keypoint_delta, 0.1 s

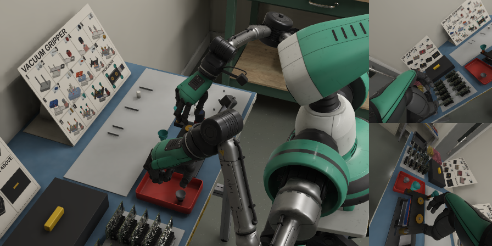R 23 1015 1177, -11 99 12, -74 0 -67, 35, tips 15 22 124, 24 72 125, 7 71 125, -10 40 66, -21 39 59. L -22 819 747, 0 100 0, 93 0 -37, 34, tips 15 -23 124, 24 -71 125, 7 -71 125, -10 -40 66, -21 -39 60. Base. Camera 1169, 0 66 75, 100 0 0

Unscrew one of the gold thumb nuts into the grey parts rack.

R500525500496500497503500503t500500500i500500500m500500500r500501499l500500500 L500500500496500502504500499t500500500i500500500m500500500r499500500l500500500 B500500500
